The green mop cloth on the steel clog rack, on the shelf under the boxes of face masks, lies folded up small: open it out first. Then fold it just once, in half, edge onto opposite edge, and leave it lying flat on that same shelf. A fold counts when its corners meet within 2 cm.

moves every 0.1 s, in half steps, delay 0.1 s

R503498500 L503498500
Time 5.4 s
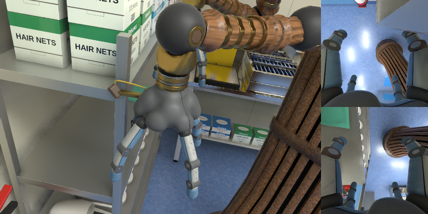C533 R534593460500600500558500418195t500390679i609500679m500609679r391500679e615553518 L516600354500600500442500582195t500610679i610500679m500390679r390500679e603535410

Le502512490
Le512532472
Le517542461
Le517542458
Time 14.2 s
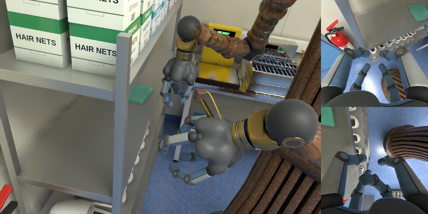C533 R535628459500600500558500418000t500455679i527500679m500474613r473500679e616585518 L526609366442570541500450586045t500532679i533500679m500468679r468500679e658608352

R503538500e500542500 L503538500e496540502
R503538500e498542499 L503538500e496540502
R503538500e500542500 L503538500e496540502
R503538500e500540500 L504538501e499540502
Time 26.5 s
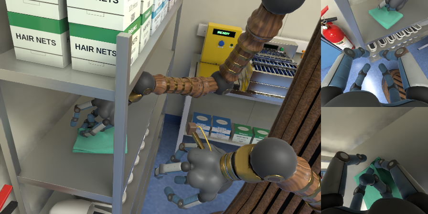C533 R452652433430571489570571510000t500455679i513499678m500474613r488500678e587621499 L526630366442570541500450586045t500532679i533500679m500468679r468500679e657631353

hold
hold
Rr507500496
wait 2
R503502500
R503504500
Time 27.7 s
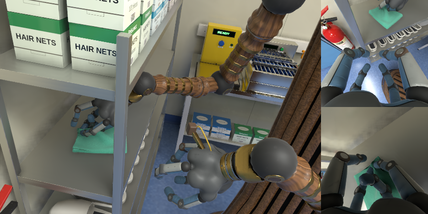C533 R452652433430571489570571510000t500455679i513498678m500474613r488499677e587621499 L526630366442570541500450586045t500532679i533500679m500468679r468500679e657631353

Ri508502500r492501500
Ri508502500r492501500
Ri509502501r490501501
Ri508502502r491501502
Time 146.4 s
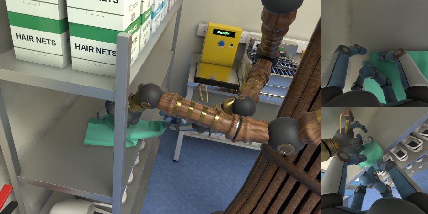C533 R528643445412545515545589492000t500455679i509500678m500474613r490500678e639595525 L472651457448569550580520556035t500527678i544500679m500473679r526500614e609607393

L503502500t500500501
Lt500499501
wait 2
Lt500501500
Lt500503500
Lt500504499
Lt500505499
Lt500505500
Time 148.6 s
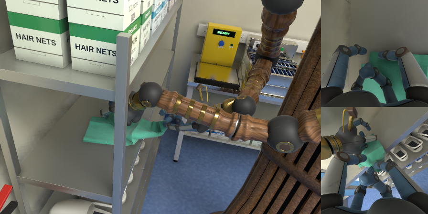C533 R528643445412545515545589492000t500455679i509500677m500474613r490500678e639595525 L474651462451569553583518552038t500531675i544500679m500473679r526500614e608606394

Lt500496505
L503502502
hold
hold
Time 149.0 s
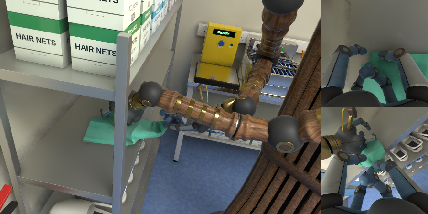C533 R528643445412545515545589492000t500455679i509500677m500474613r490500678e639595525 L475651462452569553583518552035t500527679i544500679m500473679r526500614e608606394

hold
hold
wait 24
L503500500497498505500
L504498501493498510500
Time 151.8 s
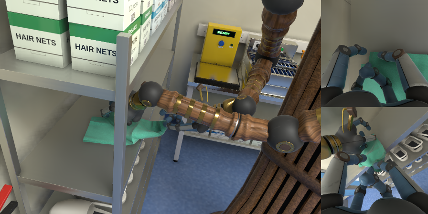C533 R528643445412545515545589492000t500455679i509500677m500474613r490500678e639595525 L475651462452569553583518552034t500527679i544500679m500473679r526500614e609606394

L507498505492498511500
L509498509493498510500
L511500512
L513500516
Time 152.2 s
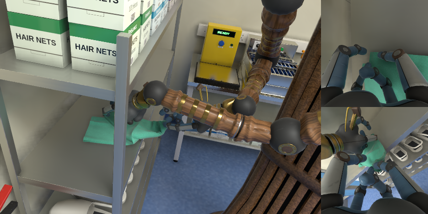C533 R528643445412545515545589492000t500455679i509500677m500474613r490500678e639595525 L476650463446568549581526552034t500526679i544500679m500473679r526500614e612608394

L512500518
L512500521
L512500518
L510500514
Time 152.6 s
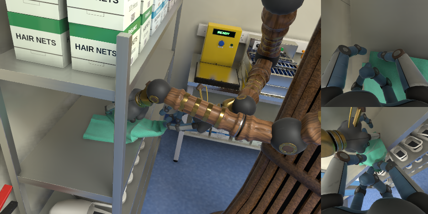C533 R528643445412545515545589492000t500455679i509500677m500474613r490500678e639595525 L478650467446568549581526552033t500526679i544500679m500473679r526500614e613608395

hold
hold
hold
hold
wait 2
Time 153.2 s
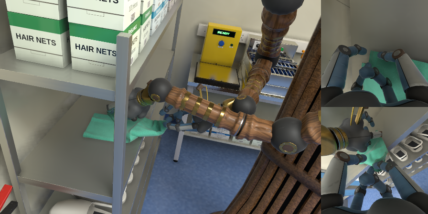C533 R528643445412545515545589492000t500455679i509500677m500474613r490500679e639595525 L478650468446568549581526552033t500526679i544500679m500473679r526500614e613608395

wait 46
L502500501500504500500
L500500503501508498500
L498500503502514494500
L497500505503520492500
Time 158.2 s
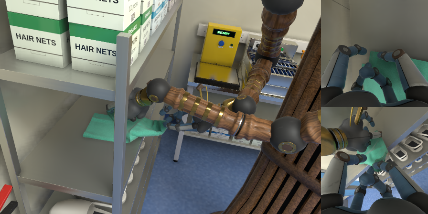C533 R528643445412545515545589492000t500455679i509500677m500474613r490500679e639595525 L478650469451569553585524548033t500526679i544500679m500473679r526500614e610606395

L496502502504522491500
L497502500504522491500
L497502500504520491500
L498502499504516491500
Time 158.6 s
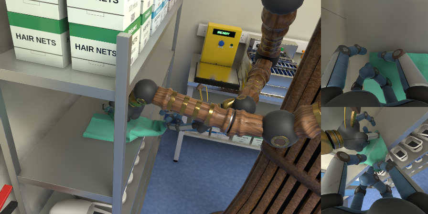C533 R528643445412545515545589492000t500455679i509500677m500474613r490500679e639595525 L477651470465570562592517534033t500526679i544500679m500473679r526500614e601600394

L500502500505510486500
L501502498505504482500
L501504498505502482500
L501504498506502485500
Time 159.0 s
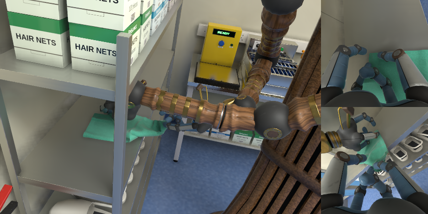C533 R528643445412545515545589492000t500455679i509500677m500474613r490500679e639595525 L477652470476571567595504530033t500526679i544500679m500473679r526500614e594593394

L501504498502502490500
L503502500500502493500
Lm499499500
Lm498499500
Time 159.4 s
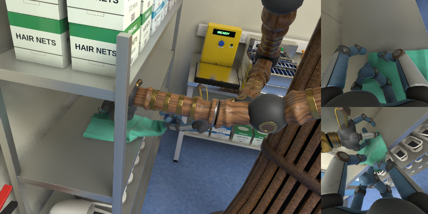C533 R528643445412545515545589492000t500455679i509500677m500474613r490500679e639595525 L476652470481571568596497529034t500527679i544500679m501473679r526500614e590589393

Lm496498500
Lm495498501
Lm494498501
hold
Lm499500501
Lm498500501
hold
Lm497500501
Lm496499500
Lm495498500
Lm494498500
Lm493497500
hold
Lm499500501
hold
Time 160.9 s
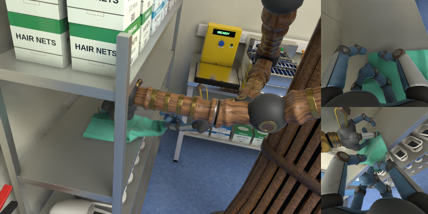C533 R528643445412545515545589492000t500455679i509500677m500474613r490500679e639595525 L476652470481571568596498529035t500528680i544500679m501473679r526500614e590589393

Lm499500502
Lm498500502
Lm497499502
Lm496498501
hold
Lm498497498
Lm497496498
Lm495495498
Lm496495500
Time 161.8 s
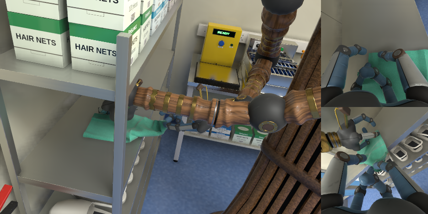C533 R528643445412545515545589492000t500455679i509500677m500474613r490500679e639595525 L477652470481571568596497529036t500527679i544500679m500472677r526500614e589589393

Lm496497502
Lm497502502
Lm498508500
Lm499508500
Lm499508500
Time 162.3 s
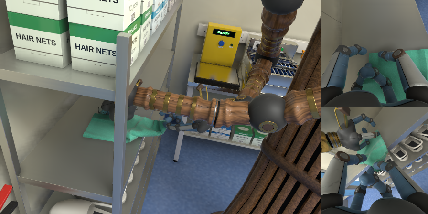C533 R528643445412545515545589492000t500455679i509500677m500474613r490500679e639595525 L476652470481571568596498529032t500528680i544500679m499477677r526500614e590589393

Lm500503501
Lm500496503
Lm500489504
Lm499488503
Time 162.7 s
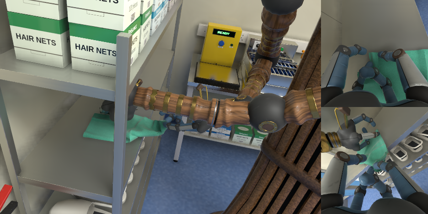C533 R528643445412545515545589492000t500455679i509500677m500474613r490500679e639595525 L477652470481571568596497529030t500527679i544500679m501478679r526500614e589589393

Lm498490501
hold
hold
Lm498502500
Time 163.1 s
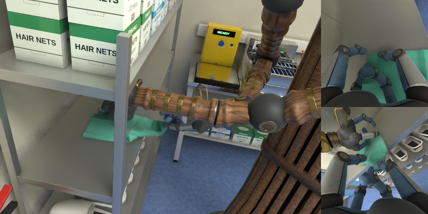C533 R528643445412545515545589492000t500455679i509500677m500474613r490500679e639595525 L477652470481571568596497529037t500527679i544500679m501471679r526500614e589589393

Lm497504500
Lm495505500
Lm494505500
Lm493503500
Lm493500500
Lm492497500
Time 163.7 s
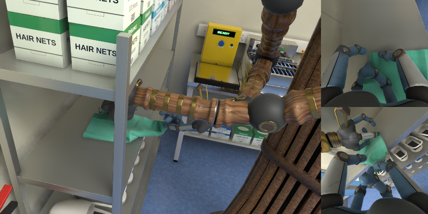C533 R528643445412545515545589492000t500455679i509500677m500474613r490500679e639595525 L476652470481571568596498529033t500528680i544500679m500476679r526500614e590589393

Lm492494500
Lm492492500
Lm493490501
Lt500488500m498504501
Lm500508500
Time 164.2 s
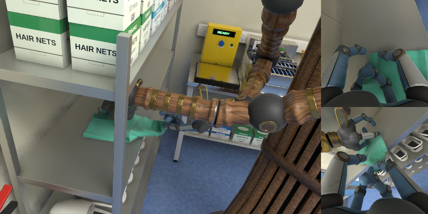C533 R528643445412545515545589492000t500455679i509500677m500474613r490500679e639595525 L477652470481571568596498529034t500526680i544500679m499472677r526500614e590589393

Lt500487500
Lt500486497
Lt500485496m500503500
Lt500484495
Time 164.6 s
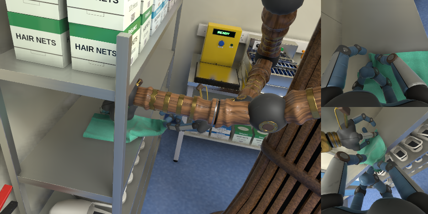C533 R528643445412545515545589492000t500455679i509500677m500474613r490500679e639595525 L477652470481571568596497529008t500508678i544500679m500481677r526500614e589589393

Lt500482491m500502500
Lt500488493m499503500
Lt500498497m499504500
Lt500501498m499506499
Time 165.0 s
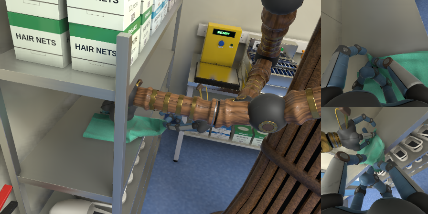C533 R528643445412545515545589492000t500455679i509500677m500474613r490500679e639595525 L477652470481571568596497529000t500500676i544500679m501481678r526500614e590589393

Lt500502499m499507499
Lm499506499
Lt500500499m499505499
Lm500505499
Lm500506499
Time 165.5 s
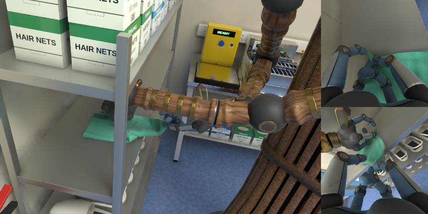C533 R528643445412545515545589492000t500455679i509500677m500474613r490500679e639595525 L476652470481571568596497529000t500505676i544500679m502485678r526500614e590589393

hold
Lm499506499
Lm499506498
hold
Lm500506498
Lm500507498
hold
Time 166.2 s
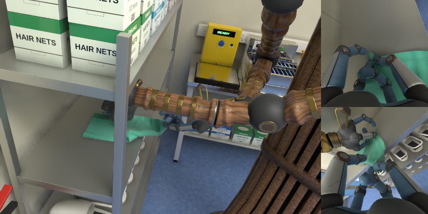C533 R528643445412545515545589492000t500455679i509500677m500474613r490500679e639595525 L477652470481571568596498529000t500507677i544500679m503488680r526500614e590589393

hold
Lm500507498
Lt500491495
Lt500487493
Lt500483490m500507498
Lt500483489
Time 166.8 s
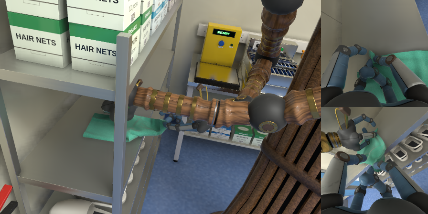C533 R528643445412545515545589492000t500455679i509500677m500474613r490500679e639595525 L477652470481571568596497529000t500507677i544500679m504489681r526500614e590589393

Lt500493495
Lt500499498m498510496
Lt500501500m498510497
Lm499509497
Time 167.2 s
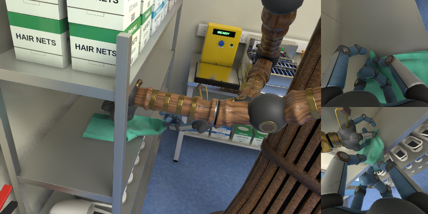C533 R528643445412545515545589492000t500455679i509500677m500474613r490500679e639595525 L476652470481571568596498529000t500504675i544500679m507487683r526500614e590589393

hold
hold
Lm499507497
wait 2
Lm500508497
hold
Lt500498499
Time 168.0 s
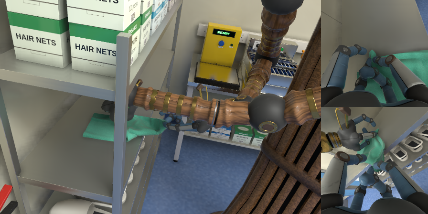C533 R528643445412545515545589492000t500455679i509500677m500474613r490500679e639595525 L477652470481571568596498529000t500505676i544500679m507489683r526500614e590589393

hold
Lt500496497
Lt500494496
Lt500492495
Lt500495497
Lt500497498
Lt500498499
hold
Lm500508497
Lt500496498
Lt500494497
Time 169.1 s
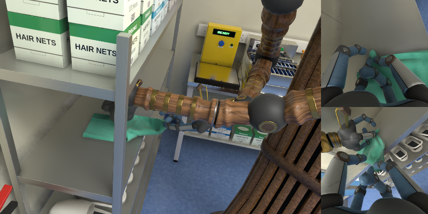C533 R528643445412545515545589492000t500455679i509500677m500474613r490500679e639595525 L477652470481571568596497529000t500505676i544500679m508489684r526500614e590589393

Lt500492495
Lt500491494
hold
L504492498502498501500
L505484496503496502500t500497498
L506474495505494503500t500499499
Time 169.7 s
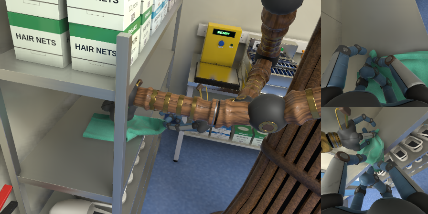C533 R528643445412545515545589492000t500455679i509500677m500474613r490500679e639595525 L477652469480570568595498530000t500503675i544500679m509488684r526500614e591591393

R503496500 L505466489505494506500
L507468480507490507500t500499500
R504496501499502502500 L506472470508486506500
R506494502500504503500 L504476452509484504500e537538492
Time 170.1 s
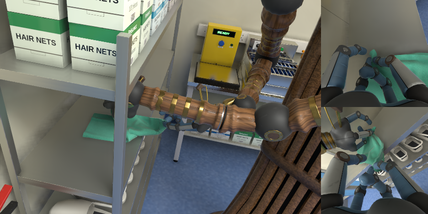C533 R528642445412545515545589492000t500455679i509500677m500474613r490500679e639595524 L477645466472566570593500537000t500504676i544500679m509489684r526500614e599600392

R505494503 L502476438511484505500
R504494505502504501500 L499482436509486504500
R504494505 L498488440508488503500t500499499
R503496502499502502500 L500492458505492503500
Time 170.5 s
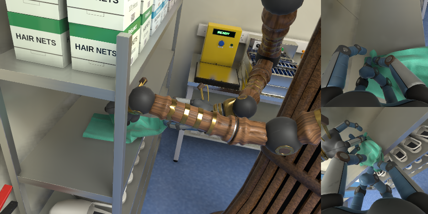C533 R529641447412544518543590492000t500455679i509500677m500474613r490500679e640595524 L476640453462561570588500547000t500504676i544500679m509489684r526500614e606607388

L501496474503496502500
hold
L502498497
hold
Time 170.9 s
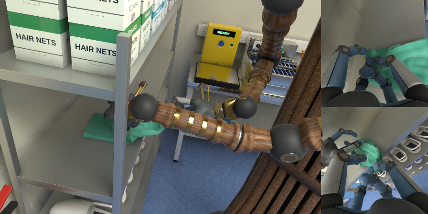C533 R529641447412544518543590491000t500455679i509500677m500474613r490500679e641595524 L476640448460559570587500550000t500505676i544500679m509489684r526500614e608608387

hold
hold
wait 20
R504496501 L504496488500496500500
R503494502502502501500 L507494473502492501500
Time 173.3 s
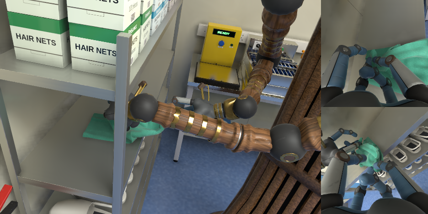C533 R529641447412544518543590491000t500455679i509500677m500474613r490500679e641595524 L476640447459559570586500551000t500505676i544500679m509489684r526500614e608609386

R505494503500504503500 L514492451505488503500
R507492505500504503500 L523490433505482503500
R507490507502504504500 L527488423505480503500
R507490507502506504500 L530488426505480506500
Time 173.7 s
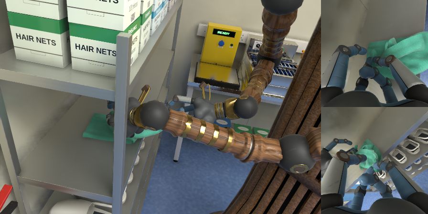C533 R529640448412542521541591490000t500455679i509500677m500474613r490500679e641595523 L479638436451556566580500560000t500505676i544500679m509489684r526500614e615614383

R505490506500506503500 L534490426504478505500
R505490506499506504500 L538490429503478502500
R505490506 L542490429502480501500
R505490506502504504500 L548490428500480500500e562526467
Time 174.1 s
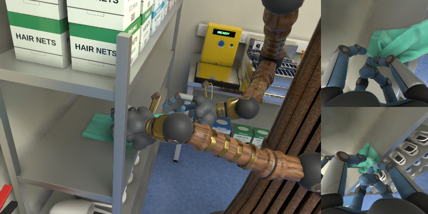C533 R530638450412540525538592489000t500455679i509500677m500474613r490500679e643596522 L486636419439553559569500572000t500505676i544500679m509489684r526500614e628623375

R504488505502506504500 L554490433500478500500e566526465
R505490503500506503500 L558490441500478500500
R506490502500504503500 L563492449500480500500
R506492502502504504500 L565492455502480501500
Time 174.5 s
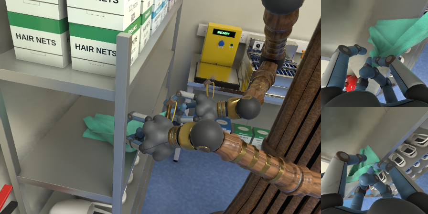C533 R531635451412538528536593488000t500455679i509500677m500474613r490500679e644596520 L499634403429553546555500584000t500505676i544500679m509489684r526500614e647630363

R503492502502504504500 L570494463500480500500
R503492502502504504500 L573492468500480500500
R504494501 L567494474500482500500
R504496498500502503500 L557496481500486500500
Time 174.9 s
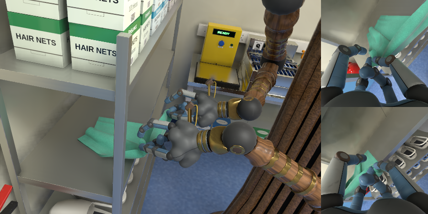C533 R531634452412535531533594489000t500455679i509500677m500474613r490500679e645597519 L512632396424553536543500590000t500505676i544500679m509489684r526500614e660632353

R503496500 L540496489500492500500
L525498493500496500500
L512498496
hold
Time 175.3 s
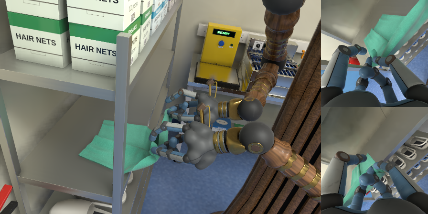C533 R531634452411534531532594488000t500455679i509500677m500474613r490500679e645597519 L520632394422553532538500593000t500505676i544500679m509490683r526500614e669632345

hold
hold
hold
L501500498
hold
L501500498
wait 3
